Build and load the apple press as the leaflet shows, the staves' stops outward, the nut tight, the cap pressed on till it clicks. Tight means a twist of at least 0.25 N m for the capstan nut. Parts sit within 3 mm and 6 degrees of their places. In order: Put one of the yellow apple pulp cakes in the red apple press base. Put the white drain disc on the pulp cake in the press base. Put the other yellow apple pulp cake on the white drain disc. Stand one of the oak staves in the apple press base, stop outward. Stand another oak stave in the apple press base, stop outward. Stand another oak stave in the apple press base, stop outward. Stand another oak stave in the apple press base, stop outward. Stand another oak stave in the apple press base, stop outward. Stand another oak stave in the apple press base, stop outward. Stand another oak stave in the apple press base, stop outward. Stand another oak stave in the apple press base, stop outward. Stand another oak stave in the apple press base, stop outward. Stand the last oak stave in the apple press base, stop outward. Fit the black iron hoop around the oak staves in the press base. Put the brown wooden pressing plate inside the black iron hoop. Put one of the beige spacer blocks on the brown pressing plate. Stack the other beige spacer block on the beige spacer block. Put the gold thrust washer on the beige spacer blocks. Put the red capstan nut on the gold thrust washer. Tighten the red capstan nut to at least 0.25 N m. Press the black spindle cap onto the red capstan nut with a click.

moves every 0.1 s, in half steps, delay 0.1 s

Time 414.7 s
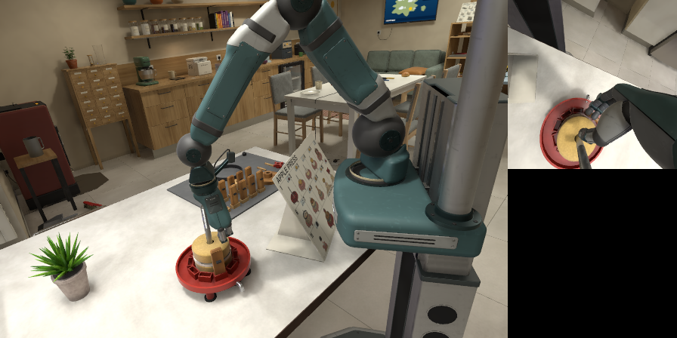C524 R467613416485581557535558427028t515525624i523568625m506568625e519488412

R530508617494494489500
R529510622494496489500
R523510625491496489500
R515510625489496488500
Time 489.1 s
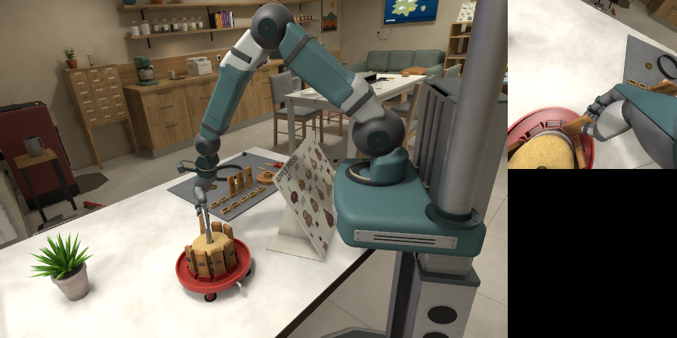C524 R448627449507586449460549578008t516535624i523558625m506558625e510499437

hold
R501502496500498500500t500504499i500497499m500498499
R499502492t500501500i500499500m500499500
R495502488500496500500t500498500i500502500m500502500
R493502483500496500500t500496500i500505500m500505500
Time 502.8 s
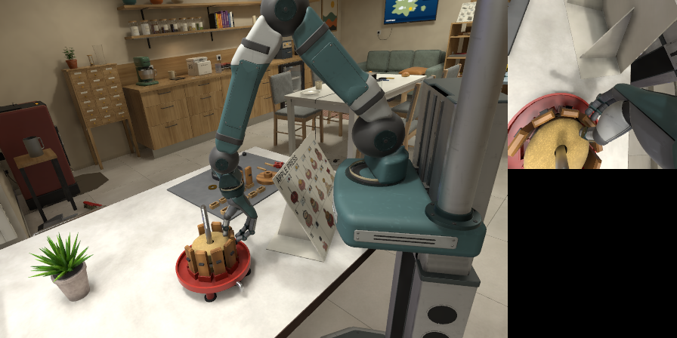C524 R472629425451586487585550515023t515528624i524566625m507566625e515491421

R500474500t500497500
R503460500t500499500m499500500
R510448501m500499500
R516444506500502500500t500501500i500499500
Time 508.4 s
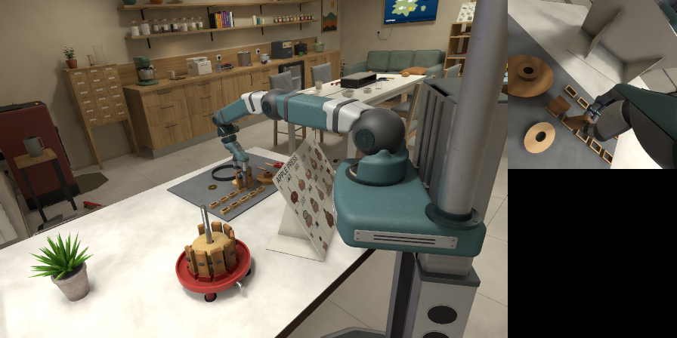C524 R470635541479597512569524432008t515535624i523558625m506558625e513553484

R498474496500498500500i500495499
R500460497
R497450492499490504500
R493452478496480507500
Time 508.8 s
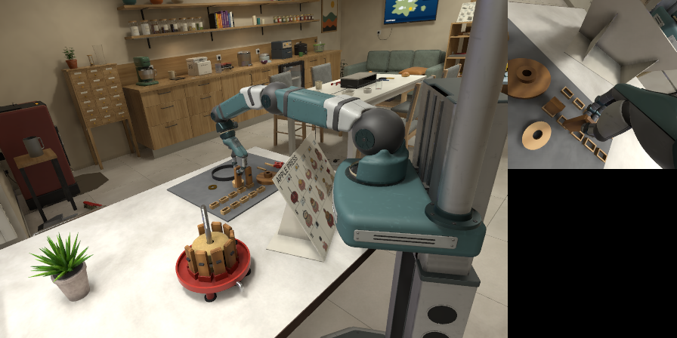C524 R470629540478597512570524433008t515535624i524558626m506559625e512548483

R483464459495462514500m500496498
R475478438493444520500
R467482423492428525500
R464480414492416527500
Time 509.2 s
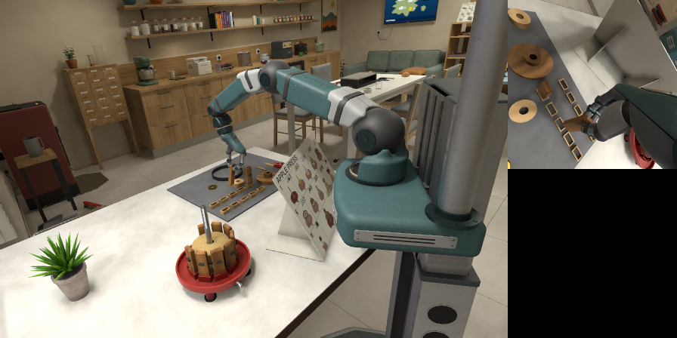C524 R464622527463593496587533464008t515535624i524558626m507558625e512527476

R461480412492410527500
R459480410492410525500
R456480411493408523500
R455480412494408522500
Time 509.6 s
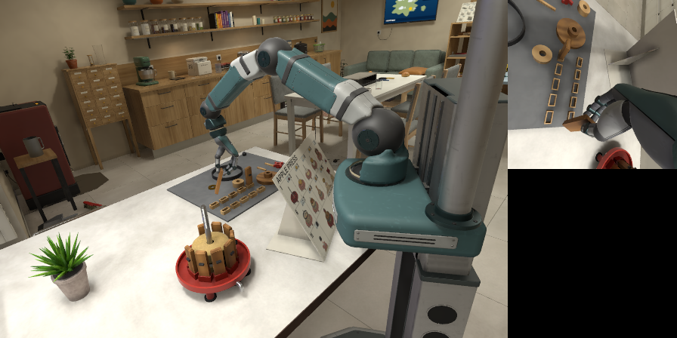C524 R456618509459585468587547514008t515535624i524558626m507558625e512517468

R456480413494408522500
R455482415494408519500
R455482415495406517500
R454482414498406517500
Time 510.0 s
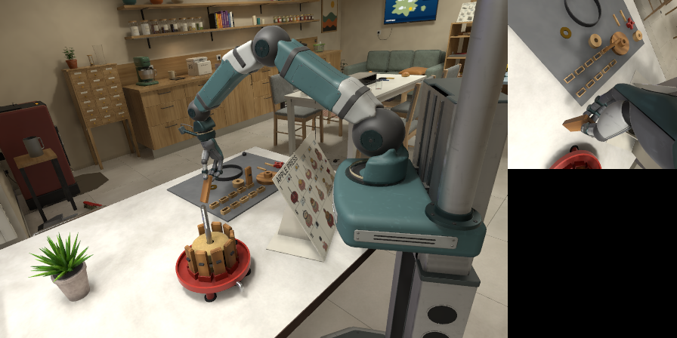C524 R447614489478579442552560561008t515535624i524558626m507558625e510510458

R454480414498408517500
R455480412498408514500
R455480412499406513500
R453480411501406514500
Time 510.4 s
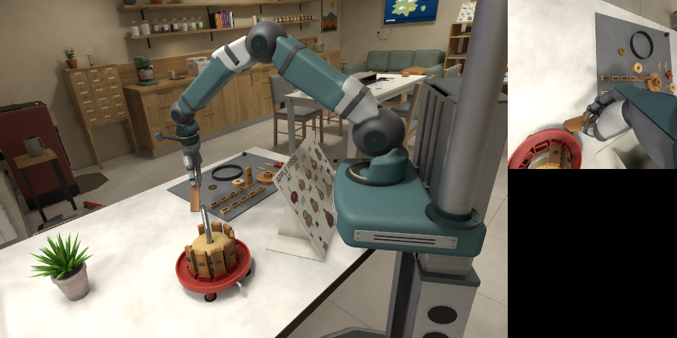C524 R438610469512577437495563577008t515535624i524558626m507558625e506507448

R455480409502406513500
R456482411502410513500
R461488417504418511500
R470496428503428508500
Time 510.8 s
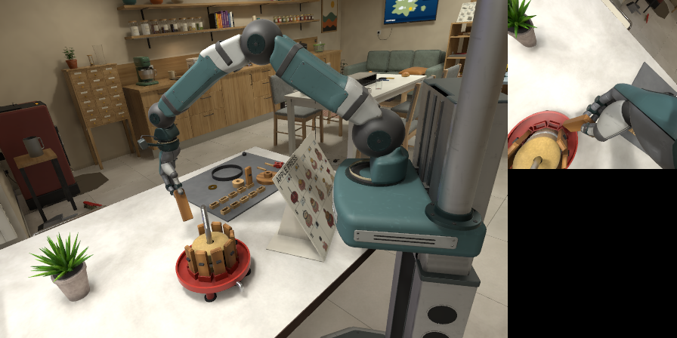C524 R430606451542581458443559557008t515535624i524558626m507558625e503506438

R488522447503452505500
R504546466502474504500
R514562481500490503500
R516562488500496500500
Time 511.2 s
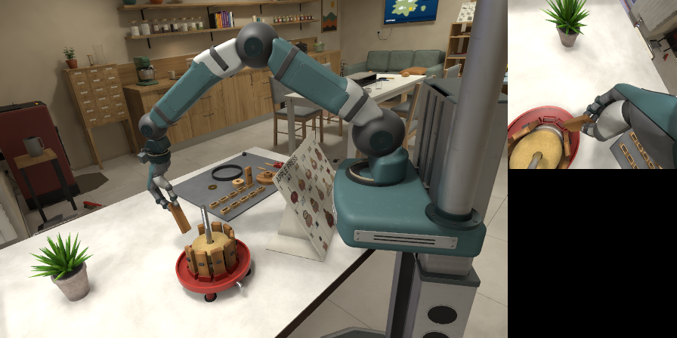C524 R428612442549583474426556537008t515535624i524558626m507558625e500507432

R512554492
R508540497
R504522498
R503508500
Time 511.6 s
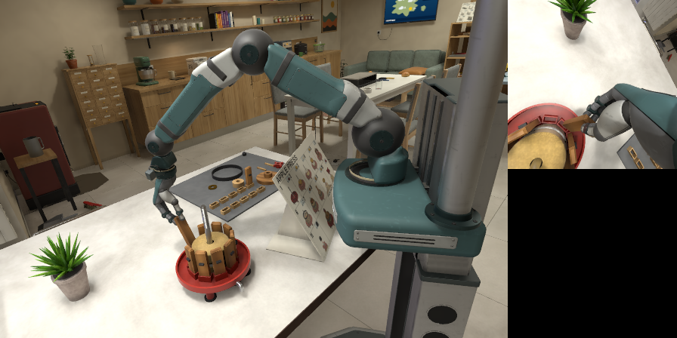C524 R431622440550583474426556536008t515535624i524558626m507558625e498510432

hold
hold
hold
R507500495500502506500
R513504488501506508500
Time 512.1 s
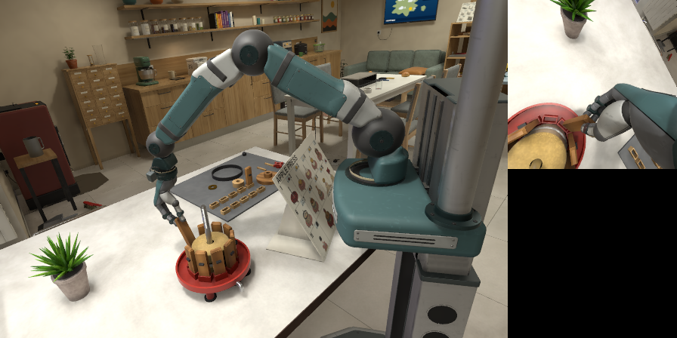C524 R431623440550583474426556536008t515535624i524558626m507558625e498511432

R518504486502506510500
R515506489501506508500
R508510494500504506500
R501514499
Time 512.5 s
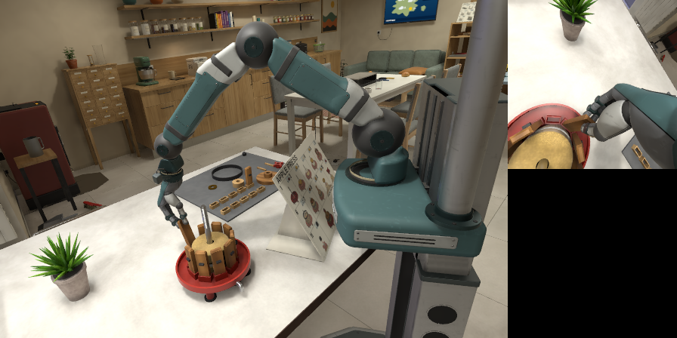C524 R434624438543586473424551539008t515535624i524558626m507558625e500507431

R496510502
R492504506i498494498m500497499
R498502511500502500500
R505502515500504500500
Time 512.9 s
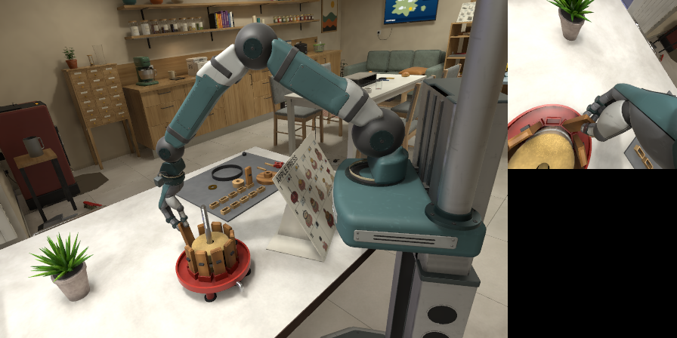C524 R433626438542586473423550540008t515535624i524558626m507558625e500508431

R508504509
R504506501
R501506499
hold
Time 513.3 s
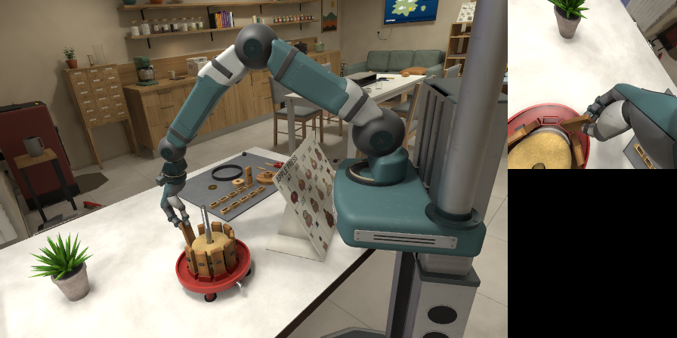C524 R434627440542586472424550541008t515535624i523558626m507559626e500508432

hold
hold
R503500497t501504499i500497499m500498499
R504500493500498500500t501500500i500499500m500499500
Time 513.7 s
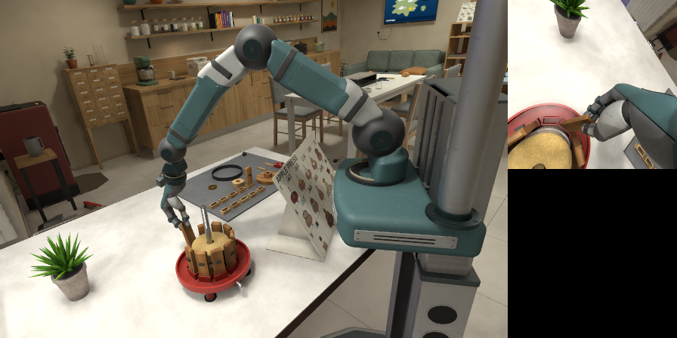C524 R434627440542586472424550541008t515535624i524558626m507559625e500508432

R505500488t500498500i500502500m500502500
R505502483500496500500t500496500i500505500m500505500
R504502480500496500500t500494500i500509500m500508500
R507500480500496500500i500507500m500506500
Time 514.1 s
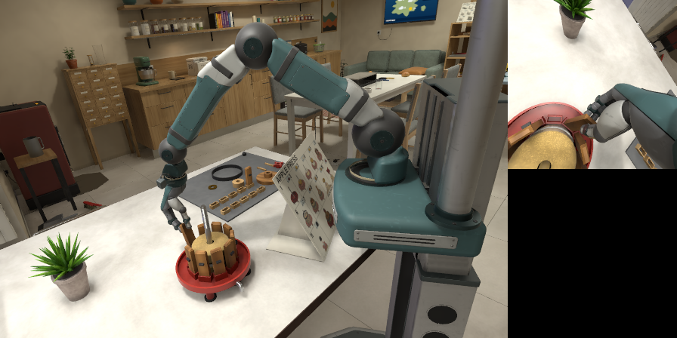C524 R435627437542586473423550540015t515532624i524561626m507562625e500507431

R510500482t500497500i500504500
R513502485500498500500
R516504488500498500500i500499500m499500500
R514504491500498500500
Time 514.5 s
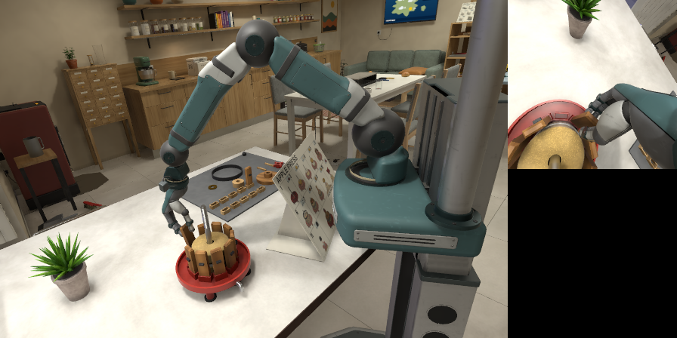C524 R438628433543586474422550538023t515528624i524566626m507566625e501506429

R512504492
R510506495
hold
hold
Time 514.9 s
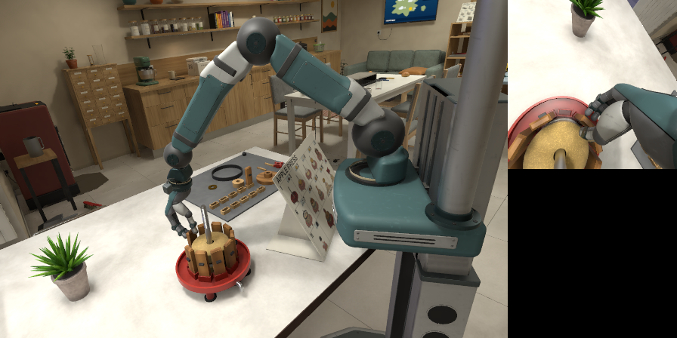C524 R440629432543586474422550538023t515528624i524565626m506566625e501505428

hold
R500496500t500496500i500504500m500503500
R500490500
R500474500t500497500
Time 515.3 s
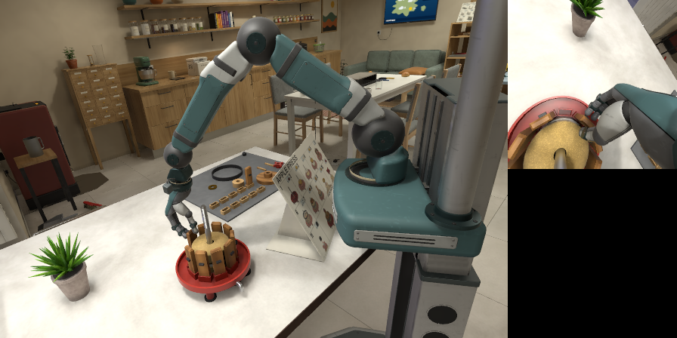C524 R440628432543586474422550538026t515526624i524567626m506568625e501505428

R500458500t500501500i500500499
R493446505t500501500i500499500
R488442511500502500500m500499500
R490452526499514499500
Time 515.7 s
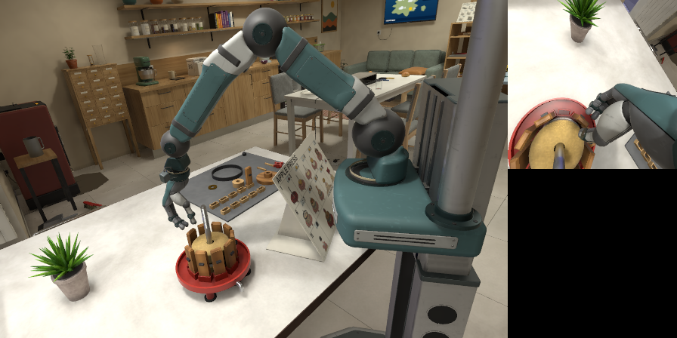C524 R439619433543587474422550538028t515525624i524568625m506569625e505501428

R498466544496530496500
R514484566495552493500
R528498583492568491500
R539508601492584491500
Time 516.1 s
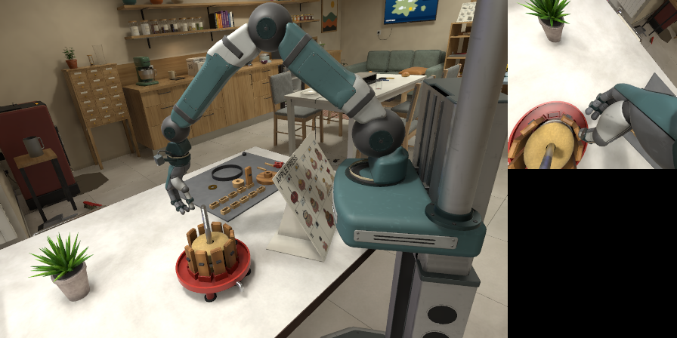C524 R440613445534584457442555560028t515525624i524568626m506568625e509499434

R545510612494592489500
R550510616492598488500
R550508616493598486500
R551510615495598488500
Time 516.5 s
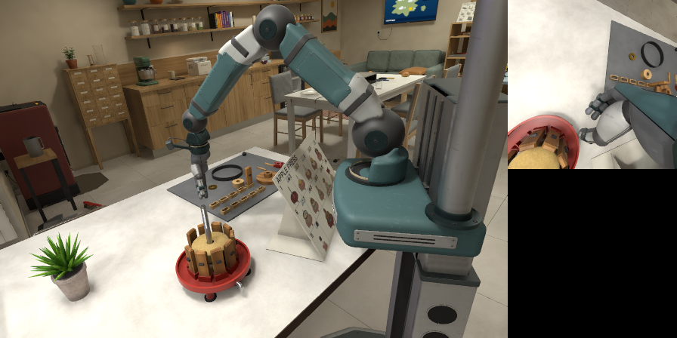C524 R449615468504579439498561579028t515525624i524568626m506568625e512500446

R549510613496598486500
R549510613498598485500
R548510612496598483500
R548508612497600482500
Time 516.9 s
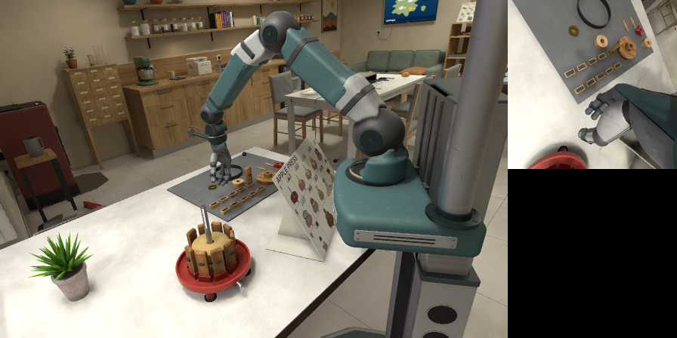C524 R457617490473579445550560562028t515525624i524568626m506568625e515502455

R547508613499598480500
R545508615500598479500
R542510615501598477500
R541510617503596476500
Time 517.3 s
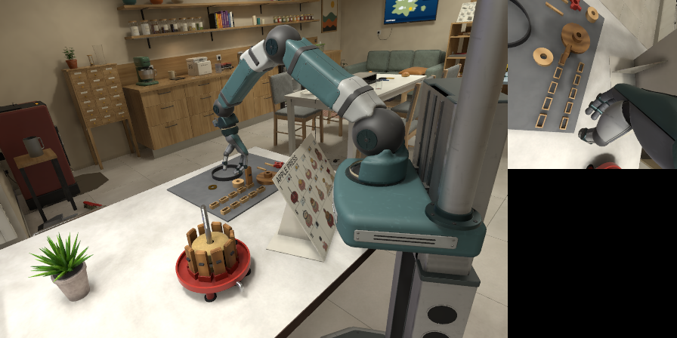C524 R468618519454585476588548502028t515525624i524568626m506568625e518513471

R540508615503594473500
R536508610503588473500
R532510600503578476500
R525522581503562479500
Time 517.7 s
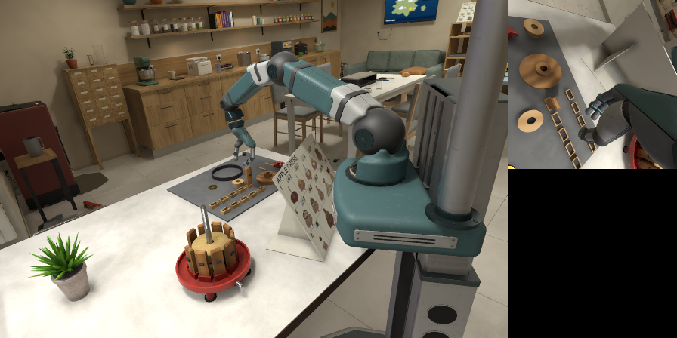C524 R476620541463593502582533453028t515525624i524568626m506568625e519527481

R518536561503546484500
R509544535502526491500
R502544513501510496500
R499528501
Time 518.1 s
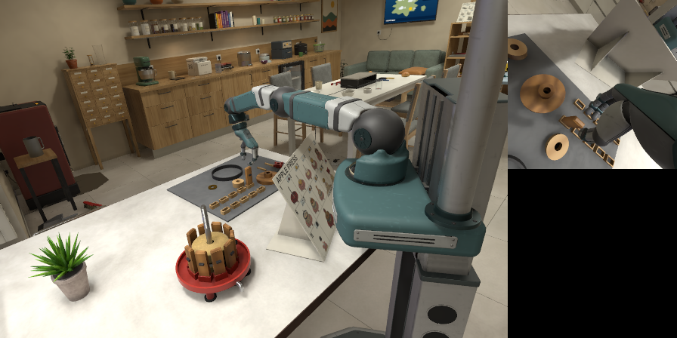C524 R480628552475596512568526431028t515525624i524568626m506568625e519556489

hold
R497500500501500501500
hold
hold
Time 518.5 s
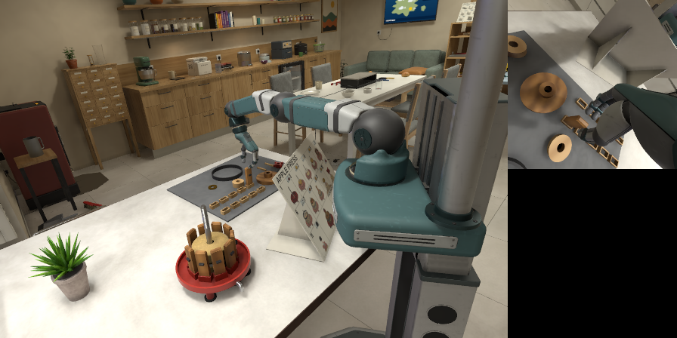C524 R480630552475596512568526431028t515525624i524568626m506568625e519557489

hold
R500516500501502499500
R500532500501506499500t500505500i500494500m500495500
R500538500
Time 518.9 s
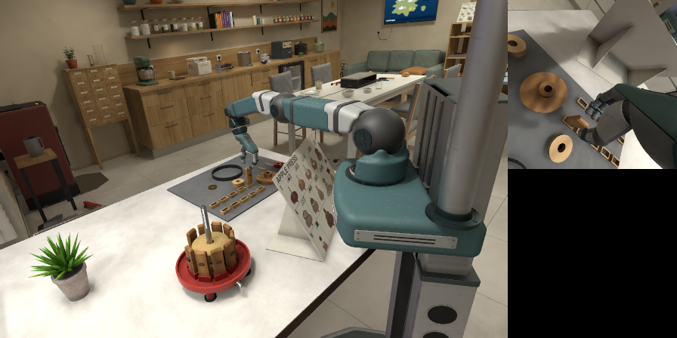C524 R480632552475596513567526430028t515525624i524568626m506568625e519558489

R499532501t500505500i500494500m500495500
R500520500t500505500i500494500m500495500
Rt500504500i500494500m500495500
Rt500505500i500493500m500495500
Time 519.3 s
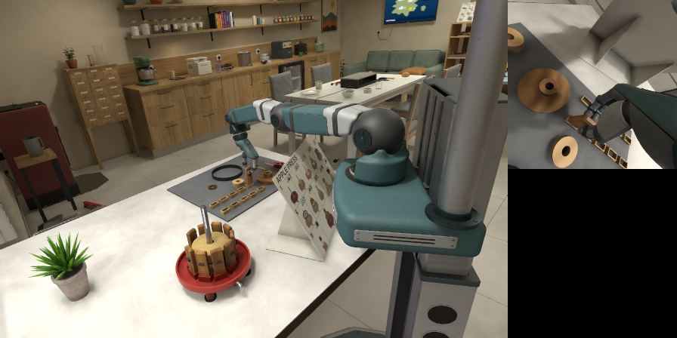C524 R480638552476596514566526430014t515532625i524560626m506561626e519566489

Rt500503500i500493500m500494500
Rt500502499i500497499m500499499
Rt501508497i499496497m500498498
Rt501514495i498495497m500497497
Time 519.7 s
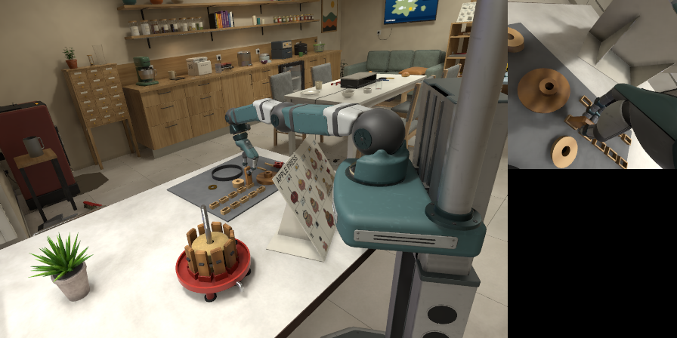C524 R480638552476596514566526430010t515532625i524556626m506558625e519565489

Rt501515495i498493497m500495497
hold
Rm500494498
hold
hold
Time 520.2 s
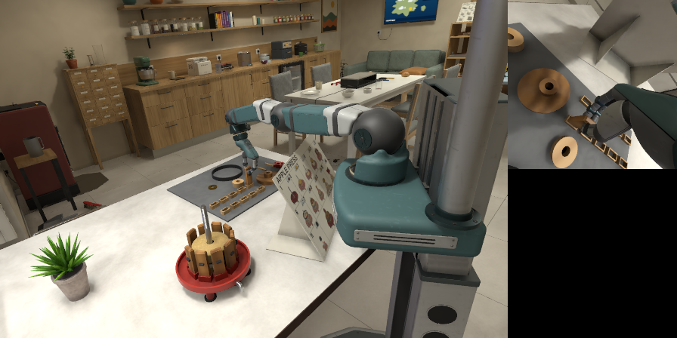C524 R480638552476596513566526430008t515534624i524557626m507558625e519565489

R500494497t501511497m499495498
R502490491t501510497i499493498m499496498
R501488487501498501500t501509498
R499488486i499494498
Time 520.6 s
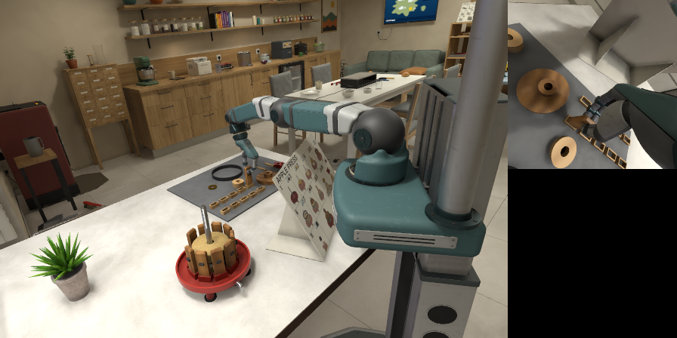C524 R480637552476596513566526430009t515534624i524557626m506558625e519560489

R495492488500498500500t501509498m500497499
R494494492
R496490496
R499482499t501508498
